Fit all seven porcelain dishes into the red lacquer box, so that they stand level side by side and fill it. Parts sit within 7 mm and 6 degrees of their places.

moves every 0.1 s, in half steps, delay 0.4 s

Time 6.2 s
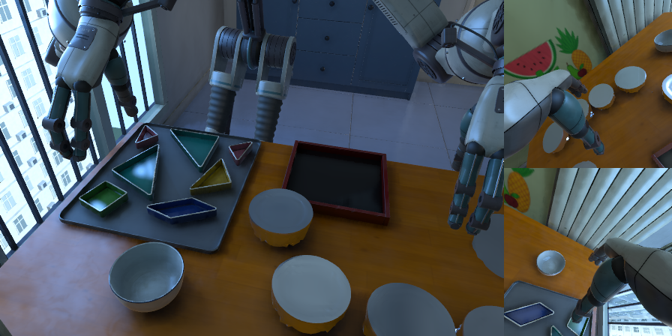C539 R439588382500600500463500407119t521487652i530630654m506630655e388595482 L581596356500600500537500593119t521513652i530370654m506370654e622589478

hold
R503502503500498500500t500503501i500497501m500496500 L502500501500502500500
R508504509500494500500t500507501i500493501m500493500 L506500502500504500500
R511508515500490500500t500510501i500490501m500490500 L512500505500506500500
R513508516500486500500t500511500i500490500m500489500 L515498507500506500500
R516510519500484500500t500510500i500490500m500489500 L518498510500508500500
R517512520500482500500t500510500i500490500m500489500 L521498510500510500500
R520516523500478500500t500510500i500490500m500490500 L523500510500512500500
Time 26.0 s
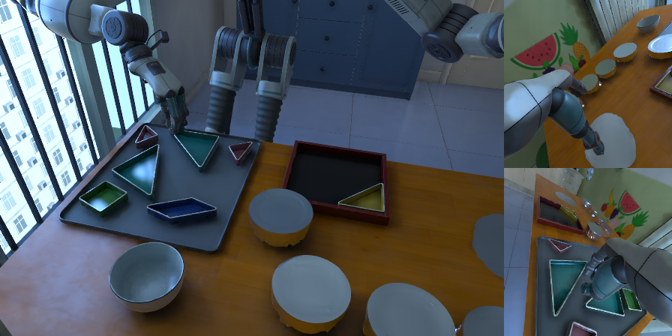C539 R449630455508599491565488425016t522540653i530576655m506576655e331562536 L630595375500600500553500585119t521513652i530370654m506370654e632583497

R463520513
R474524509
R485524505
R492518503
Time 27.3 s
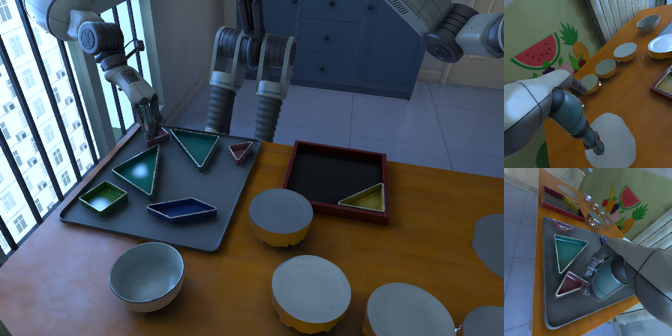C539 R433639462508599491565489425016t522540653i530576655m506576655e325551552 L630595375500600500553500585119t521513652i530370654m506370654e632583497

R510500503
R510502503
R511502502
R513502503500502500500
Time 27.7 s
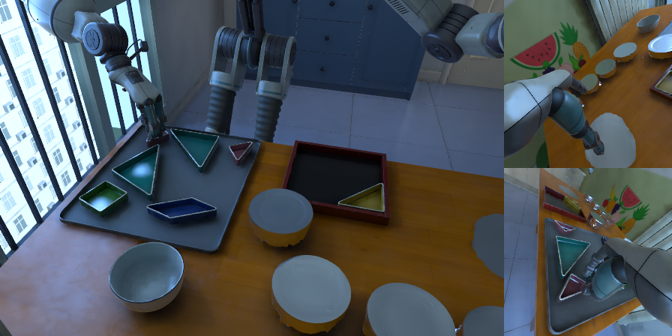C539 R435640463507599491565489425016t522540653i530576655m506576655e326553551 L630595375500600500553500585119t521513652i530370654m506370654e632583497

R512502505
R512502505
R510502503
R507506501
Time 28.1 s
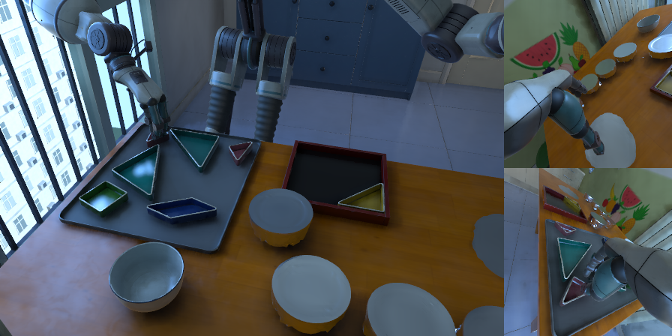C539 R438640463507599491565489425016t522540653i530576655m506576655e327555550 L630595375500600500553500585119t521513652i530370654m506370654e632583497

R504512501
R502514501
R499512502
R499512502
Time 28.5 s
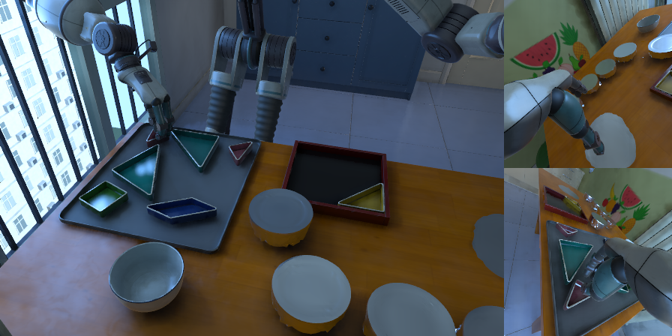C539 R440640464507599491564489424016t522540653i530576655m506576655e327557550 L630595375500600500553500585119t521513652i530370654m506370654e632583497

R499512502
R500512500
R500512500
R500508500
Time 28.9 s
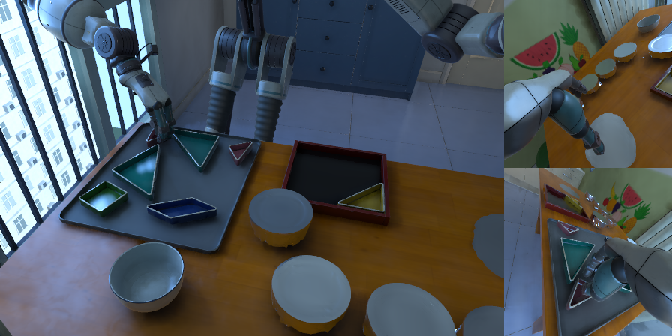C539 R440643464507599491564489424016t522540653i530576655m506576655e328559550 L630595375500600500553500585119t521513652i530370654m506370654e632583497

R500500500
hold
hold
hold
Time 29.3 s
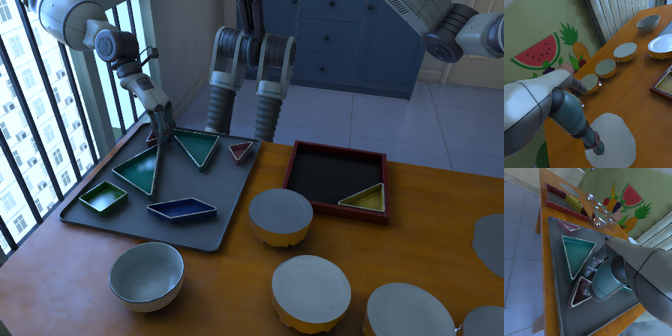C539 R440645464507599491564489424015t521540653i530576655m506576655e328560550 L630595375500600500553500585119t521513652i530370654m506370654e632583497

hold
Rt500500501
Rt500501501i500497500m500497500
Rt500504501i500494500m500494500
Rt500506500
Rt500507500i500494500m500494500
R498502499t500507500i500494500m500494500
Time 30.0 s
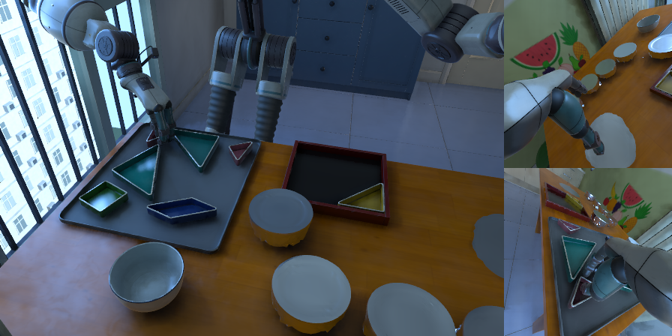C539 R440645464507599491564489424015t521540653i530576655m506576655e329560550 L630595375500600500553500585119t521513652i530370654m506370654e632583497

Rt500506500i500494500m500494500
Rt500505498i500497499m500499499
Rt501511495i499493496m500498497
Rt502517493i499490495m500496497
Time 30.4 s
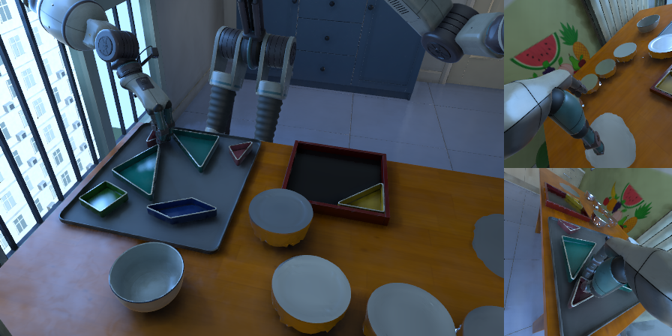C539 R440645464507599491564489424004t522545654i530570655m506570655e328560550 L630595375500600500553500585119t521513652i530370654m506370654e632583497

Rt502517493i499489495m500495497
Rm500494497
hold
Ri500489496
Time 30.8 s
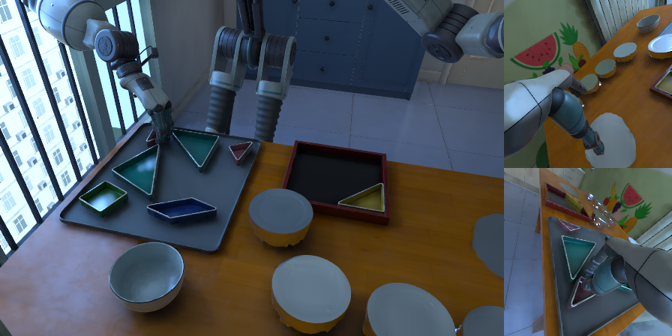C539 R440645464507599491564489424000t522548654i530567655m506568655e328560550 L630595375500600500553500585119t521513652i530370654m506370654e632583497

R500498500
R500488500
R500478497
R500468497
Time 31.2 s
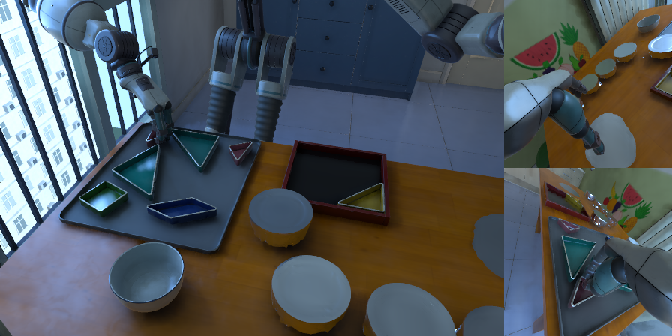C539 R440645464507599491564489424000t521549653i529567654m506567654e328560550 L630595375500600500553500585119t521513652i530370654m506370654e632583497

R504460498
R511454496500498500500
R518454494500492500500
R530454489501484498500
